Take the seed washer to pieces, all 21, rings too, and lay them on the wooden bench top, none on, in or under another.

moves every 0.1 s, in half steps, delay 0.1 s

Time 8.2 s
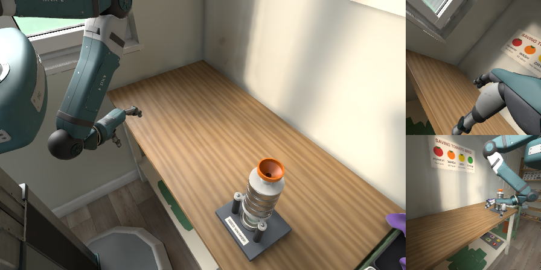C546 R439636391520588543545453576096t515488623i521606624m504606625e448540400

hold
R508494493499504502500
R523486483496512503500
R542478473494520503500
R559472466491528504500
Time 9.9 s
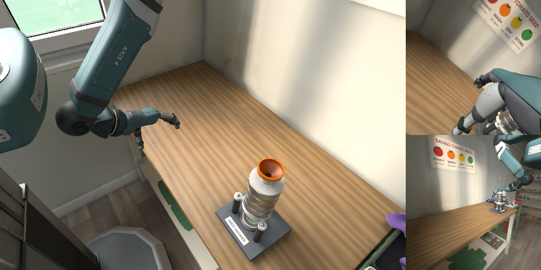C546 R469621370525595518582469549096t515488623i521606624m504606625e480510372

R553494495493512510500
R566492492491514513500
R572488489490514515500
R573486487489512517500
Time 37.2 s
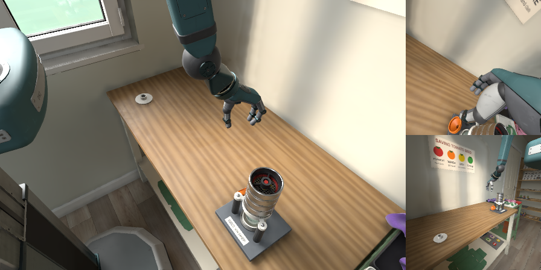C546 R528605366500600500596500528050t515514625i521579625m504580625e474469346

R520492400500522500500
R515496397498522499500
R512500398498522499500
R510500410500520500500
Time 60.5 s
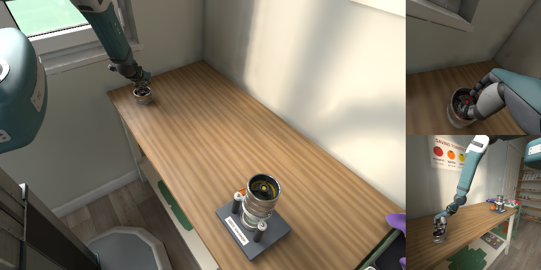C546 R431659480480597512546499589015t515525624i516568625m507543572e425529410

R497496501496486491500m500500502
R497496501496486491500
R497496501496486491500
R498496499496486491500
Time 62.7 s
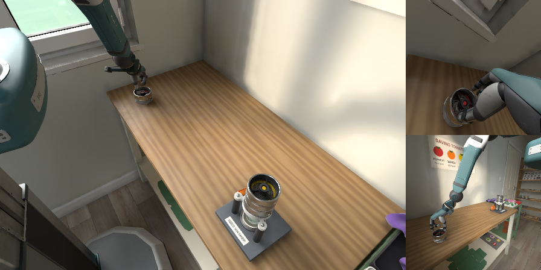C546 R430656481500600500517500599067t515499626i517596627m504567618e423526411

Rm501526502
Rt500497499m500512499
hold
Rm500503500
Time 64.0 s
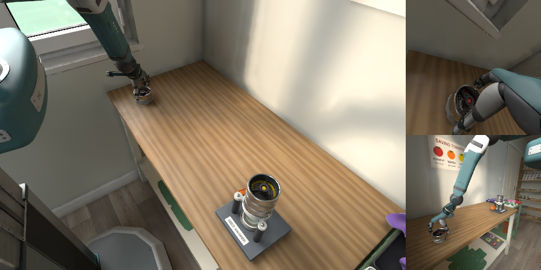C546 R430662481500600500517500599096t515491624i521603625m504604625e423531410

R500514500
hold
hold
hold
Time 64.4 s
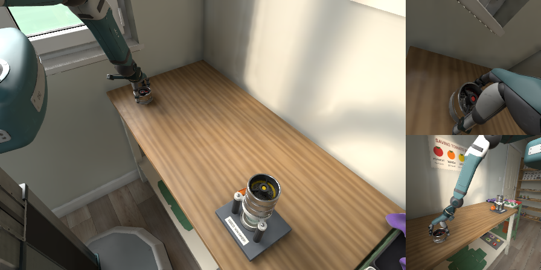C546 R430665481500600500517500599096t515491624i521603625m504604625e422535410

R500500500
Rt500508501i500494500m500495500
hold
Ri500495500m500495500
Rt500504500i500495500m500495500
Rt500504500i500495500m500495500
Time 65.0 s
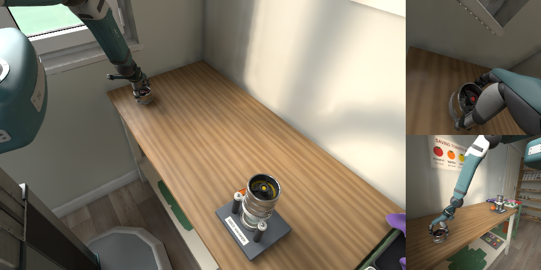C546 R430665481500600500517500599084t515498625i521596625m504598625e422535410

Rt500504500i500495500m500495500
Rt500499500i500501500m500495500
Ri500501500m500495500
Rt500506500i500495500m500499500
Rt501522500i500486500m500496500
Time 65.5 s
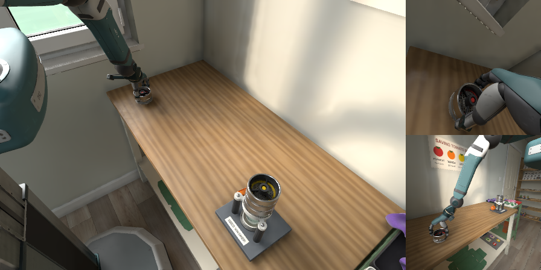C546 R430665481500600500517500599078t515499624i521593625m504592625e423535410

Rt501534498i500479500m500491500
Rt502536497i499478500m500489500
Rt502536496i499476499m500487499
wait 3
R502502501
hold
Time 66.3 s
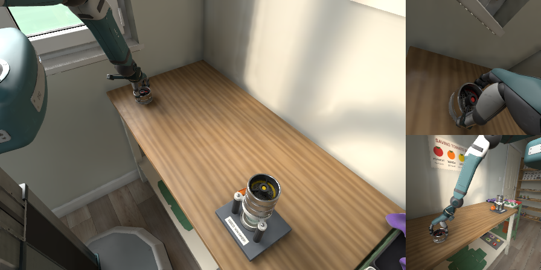C546 R430665481500600500517500599074t515503625i521592625m504592625e422535410

R500504500
R500506500
R500508500
R500510500
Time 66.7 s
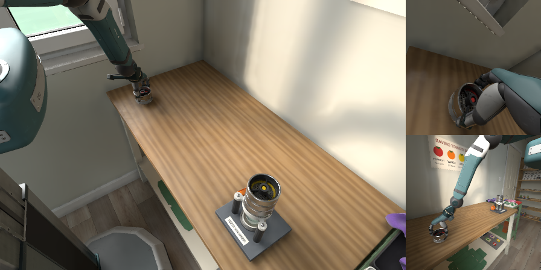C546 R430665481500600500517500599074t515502625i521591625m504592625e423535410

R500510500
R500504500
R501504498
R501506498
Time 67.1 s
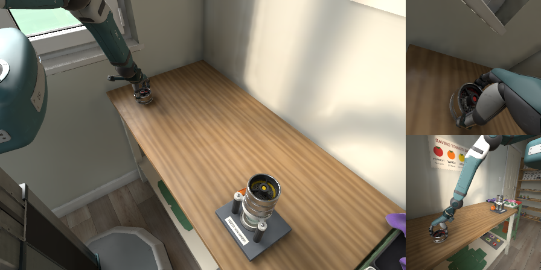C546 R430667481500600500517500599074t515502625i521591625m504592625e422537409

R501508498
R501510498
R501512498
hold
R500502500
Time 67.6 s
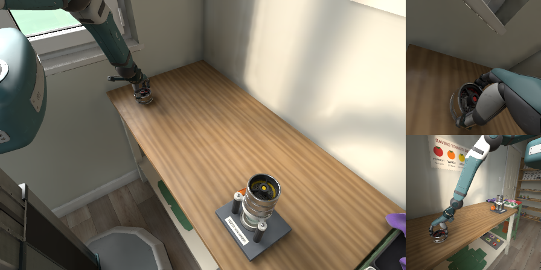C546 R430667481500600501517499599074t515502625i521591625m504591625e422538409

hold
hold
R501502498
hold
hold
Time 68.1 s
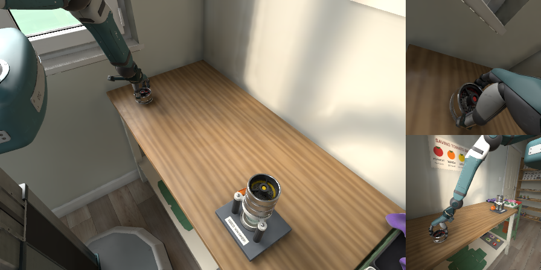C546 R430667481500600500517500599074t515502625i521591625m504591625e422537409

R501496498
R501488498t502532497i499479499m501490499
R500478500t502530497i499480499
R501470498t501528498i499482499m501491499
R511466497t501527499i499482500
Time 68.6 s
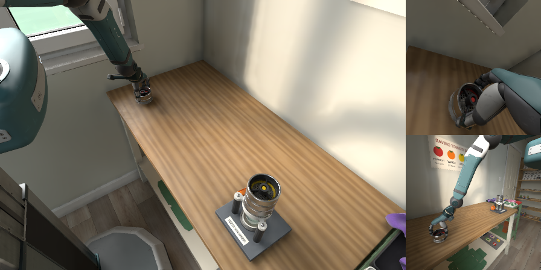C546 R430665481500600500517500599074t515502625i521591625m504592625e423535410

R521466495498502499500t501526499i499483500m501492500
R532476492500506500500t501525499i499484500
R540488490500508500500
R545498488500508500500
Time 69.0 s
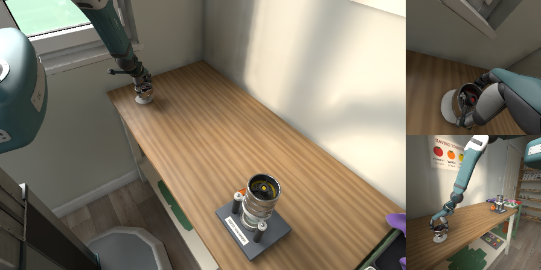C546 R434658480500600500519500598075t515502624i521591625m504592625e425528410

R548498492500508500500t502524499m500492499
R548498492500510500500
R548498492500510500500
R546500491500508500500
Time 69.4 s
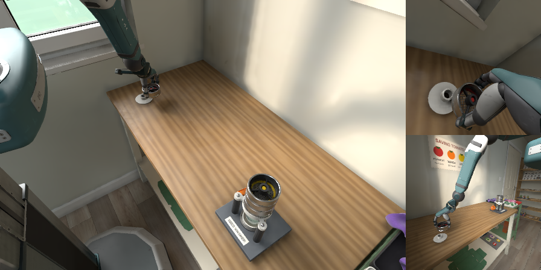C546 R443658478500600500525500597074t516502624i521591625m504592625e430527409

R547500489498508499500
R549500490500508500500
R546502491500508500500
R537516491500506500500
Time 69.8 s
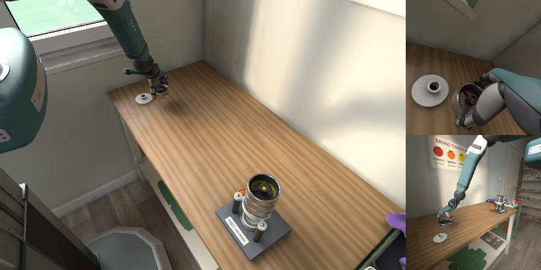C546 R454658476500600500532500595074t516502624i521591625m504592625e436528407

R529528493500506500500
R516532495
R506530497
R503522499
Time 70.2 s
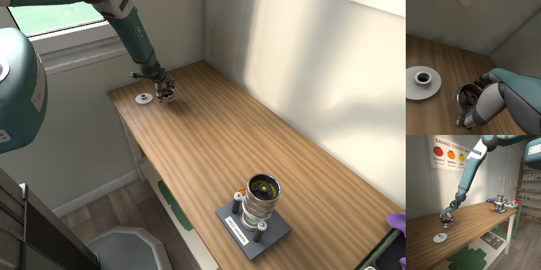C546 R459663475500600500535500594074t516502624i521591625m504592625e438533406

R500516500t500524499i499485500
R500508500
hold
hold
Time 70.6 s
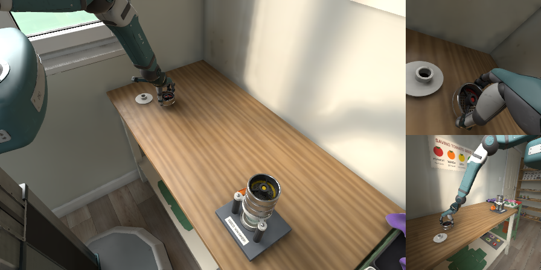C546 R459667475500600500535500594074t515502624i521591625m504592625e438537405

hold
R500500500
R500502500
R500506500
R500506500
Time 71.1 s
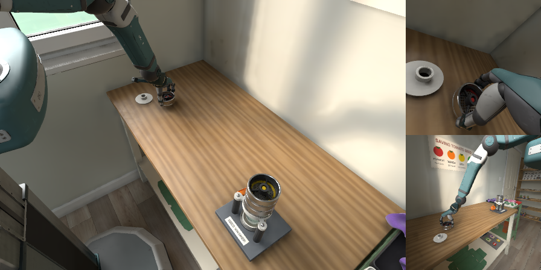C546 R459667475500600500535500594074t515502624i521591625m504592625e438538405

R501506498
R501506498
R500506500
R500506500
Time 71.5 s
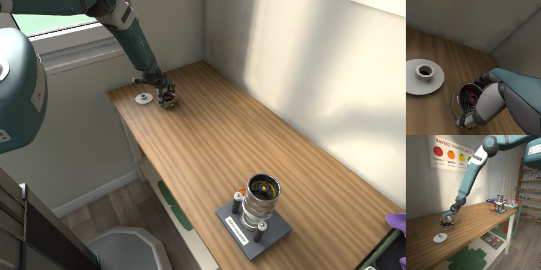C546 R459669475500600500535500594074t515502624i521591625m504592625e438539405

R500506500
R500506500
R500498500
hold
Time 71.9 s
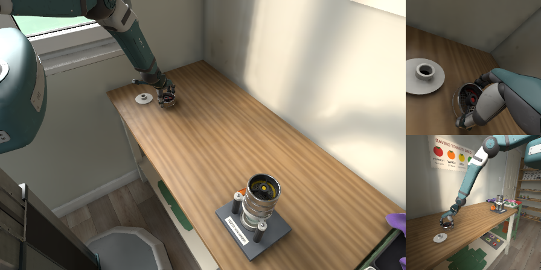C546 R459669475500600500535500594075t515502624i521591625m504591625e437541405

R500500500
hold
hold
hold
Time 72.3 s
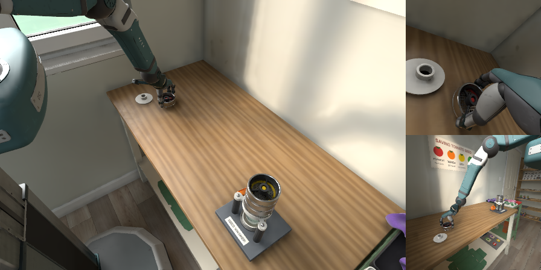C546 R459669475500600500535500594075t515502624i521591625m504592625e437540405

Rt500512500i499492500m501496500
Rt500501500i500500501m500500501
Rt500498500i500502500m500502500
Rt500496500i500504500m500504500
Rt500491500i500510500m500510500
Rt500491499i500510499m500510499
Rm500506499
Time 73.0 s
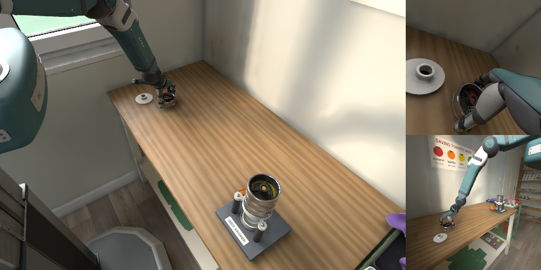C546 R459669475500600500535500594095t515492624i521603625m504601625e437540405

Rt500498500m500502500
R500496500
R501490498
R501482498
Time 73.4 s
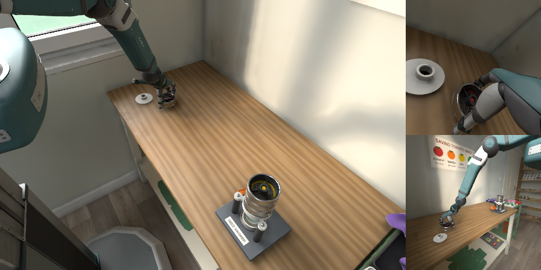C546 R459669475500600500535500594096t515490623i521600626m504604625e437540405

R501478498502502501500t500501500
R501478498503506504500i500504499
R503484499502512508500
R503490499503516511500
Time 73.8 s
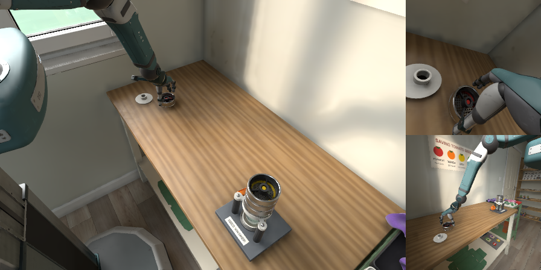C546 R459664475498600501537499593096t515491624i521601626m504603625e438535406

R503490499506516510500
R503490499506516510500
R504490497504516509500
R502490496504514509500
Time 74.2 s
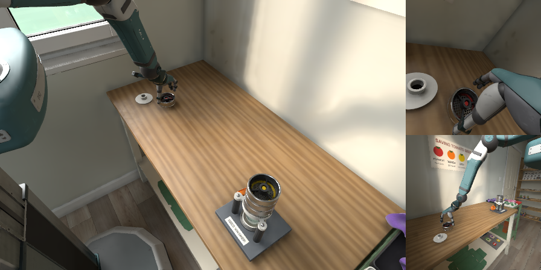C546 R459662475491599506548499588096t515491624i521603625m504603625e439533406

R501492498504512509500
R501494498503510506500
R503496499502506505500
R502498501501504503500
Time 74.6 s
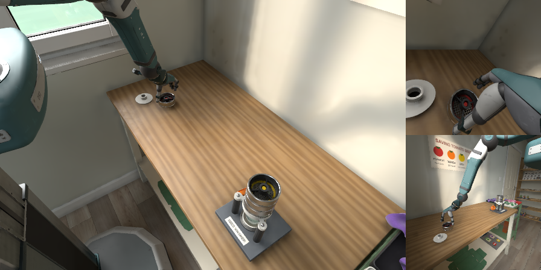C546 R459661474486599509555500584096t515491624i521603625m504603625e439531406

hold
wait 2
Rm500499500
Rt500499500i498501500m500485499
Rt500498500i496501499m500460486
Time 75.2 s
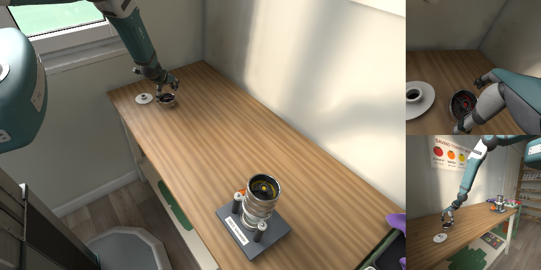C546 R460661475486599510556500583096t515491624i521603625m504602625e439531406

Rt500498500i495502499m502447464
Rt500498500m502460454
Rm502482466
hold
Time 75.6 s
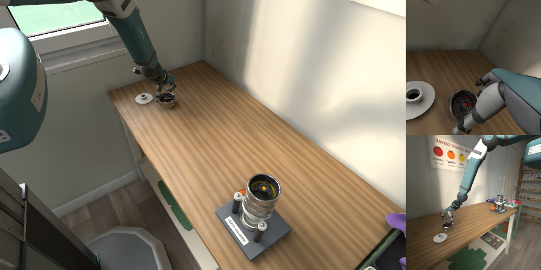C546 R460661475486599510556500583071t515489623i516604624m506546584e439531406

Rm500499495
hold
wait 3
R501500498502502501500t500514502i499492502
Rt500518502i499489502
